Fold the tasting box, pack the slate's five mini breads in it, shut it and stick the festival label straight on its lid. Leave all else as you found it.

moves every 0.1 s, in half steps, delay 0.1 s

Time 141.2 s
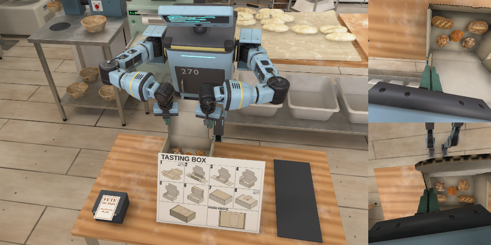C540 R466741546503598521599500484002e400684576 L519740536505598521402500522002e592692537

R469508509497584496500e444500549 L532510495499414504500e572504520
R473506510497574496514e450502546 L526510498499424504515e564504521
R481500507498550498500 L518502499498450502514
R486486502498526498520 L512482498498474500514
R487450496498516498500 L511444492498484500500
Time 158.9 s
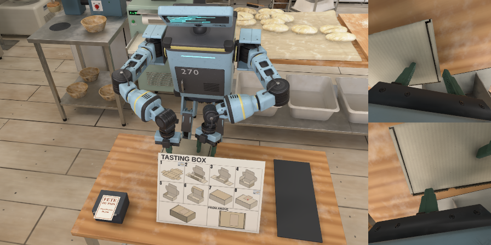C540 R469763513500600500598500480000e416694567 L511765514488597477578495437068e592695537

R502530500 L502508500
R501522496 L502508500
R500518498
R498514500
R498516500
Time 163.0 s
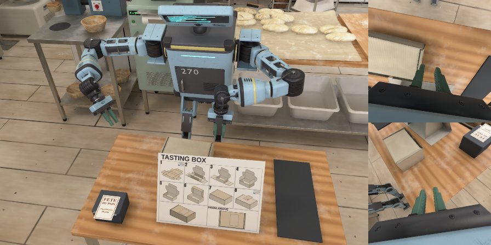C540 R397742552553573457431508428019e367688653 L528749529497599487597500476026e607686542

R416506547530558441505
R416510547531556439500
R414514549531554439506e504502526
R414516551533550437500e500506514
R414516551535548434500e499508496
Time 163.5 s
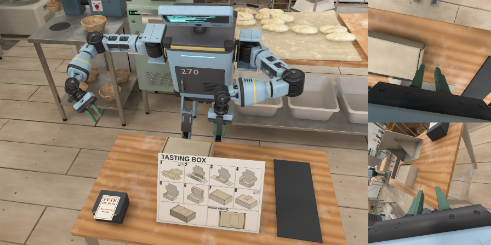C540 R373745566563554444426565481030e368687662 L528749529497599487597500476026e607686541

R418512546535542436500e498506484
R428518545532536441500e497512476 L500502500
R440514535526526454500e496516474
R451512527517518467500
R474508514510510482500
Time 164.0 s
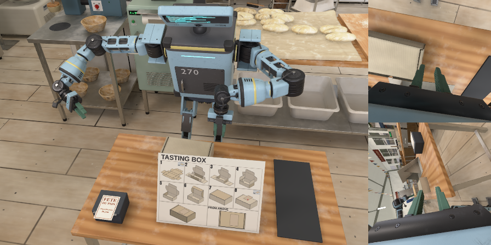C540 R354749577567537435469593522030e367690656 L528749529497599487597500476026e607686542

hold
R502500500
hold
B501500501
B504497507
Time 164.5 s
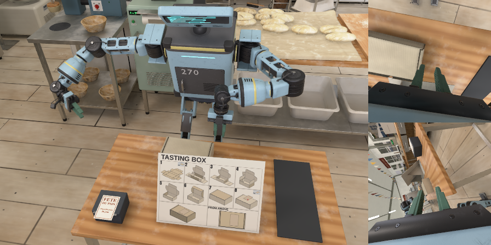C540 R352749578566536434475593525030e367690655 L528749529497599487597500476026e607686542

B510492518
B518487532
B525482545
B532478555
B537475564
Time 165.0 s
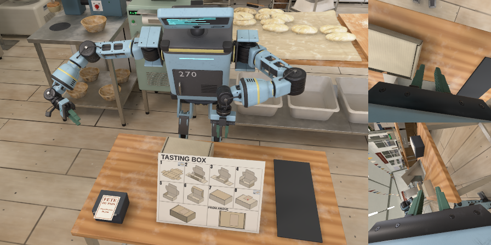C540 R352749554573536442472593522030e357690627 L533749524498599486599500487026e610686546

B540473570
B542472574
B543471575
B542471574
R500500500 B540473570
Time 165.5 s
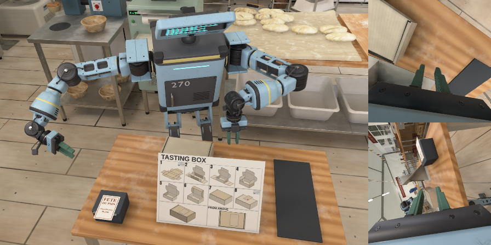C540 R363749493586536464467593514030e349690564 L545749513502599486599500514026e614686555

B537476564
B532479556
B526482546
B519486534
B511491521
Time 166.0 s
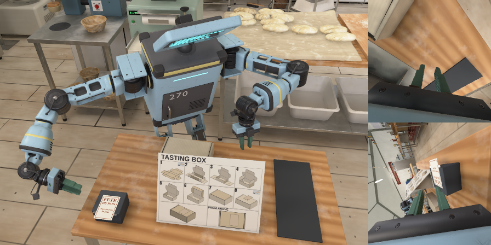C540 R384750449592536483465593507030e354691520 L558749507505599487594500535026e616686562

hold
hold
hold
hold
hold
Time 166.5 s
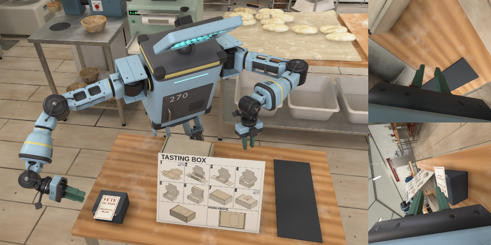C540 R387749445592536485465593506030e355690517 L559749508505599487593500537026e616686563

hold
hold
R501504498
R506530480
R510558463
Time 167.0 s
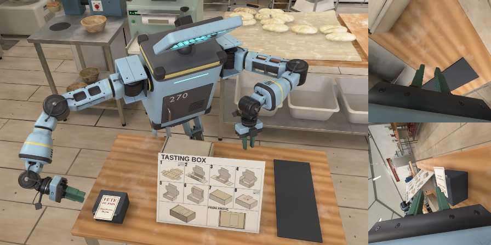C540 R387750444592536485465593506030e356692514 L559749507505599487593500537026e616686562

R511572456
R511568461
R520548474498500495500
R529526488497500489494
R532512494497500489500
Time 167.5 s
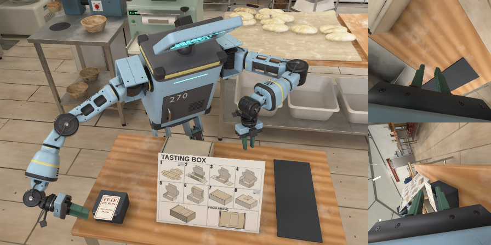C540 R391766435593533485467594505030e368706501 L559749507505599487593500537026e616686562

R531508496498500490490
R527504496500500491500
R521502497500502491482
R512500499
R504500500
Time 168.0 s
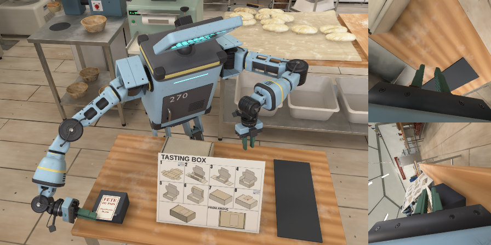C540 R398767434596524484476597504001e369708500 L559749507505599487593500537026e616686562

hold
R503502499497498501500
R502496501483496498500
R503488504467492494500
R503472508447488493500
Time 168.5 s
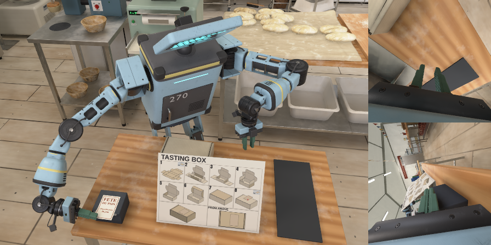C540 R398766434597520483479597492000e369709500 L559749507505599487593500537026e616686562

R503454515431486494500
R506440523421488496500
R506432528417490496500
R506430532420494498500
R507428535428496499500
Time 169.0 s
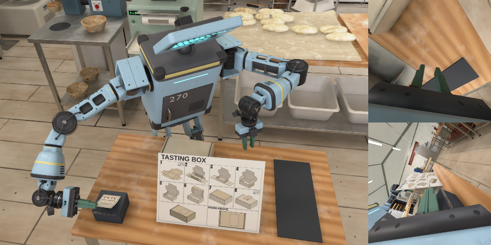C540 R400750440599504483485569429000e361701508 L559749507505599487593500537026e616686562

R506422537443498502500
R504426536458498503500
R502452523479498503500
R501484507493500501500
hold
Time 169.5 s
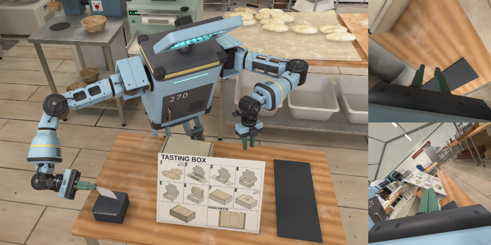C540 R401736447599500484485542410000e354690517 L559749507505599487593500537026e616686562

hold
B500500499
B497503493
B492507482
B486513469
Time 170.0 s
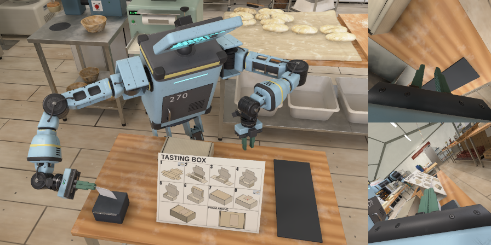C540 R398736450598500481483542411000e353690522 L558749506505599487594500535026e616686561

B481518457
B477523446
B474526438
B472529431
B470531426
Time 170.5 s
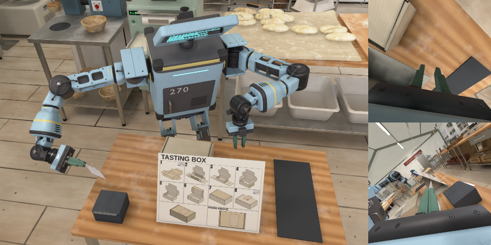C540 R378736487592500461465542416000e349690566 L546749509502599487599500514026e614686550

B469533423
B469533424
B470532426
B472529430
B474526437
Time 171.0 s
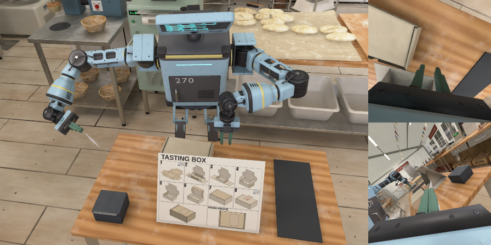C540 R364736542578500437443542429000e358690626 L532749516498599487599500486026e608686536

B477523446
B482518456
B487513467
B492508480
hold
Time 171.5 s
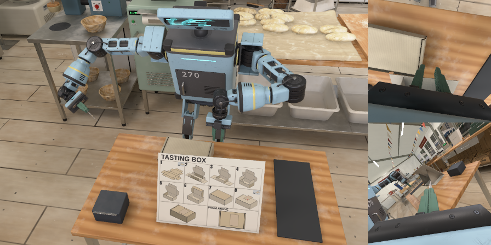C540 R363736572567500426433542439000e370690656 L525749522496599487596500472026e604686530

R498502498500498500500
hold
hold
hold
hold
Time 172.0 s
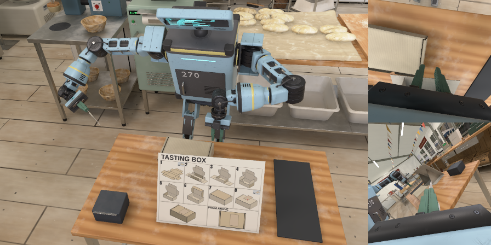C540 R363736572568500427433542438000e370690655 L525749521496599487596500472026e604686530

hold
hold
R537496483500496500500 L500500502
R577490467500490500500 L501500504
R606488457500486500500 L503500506
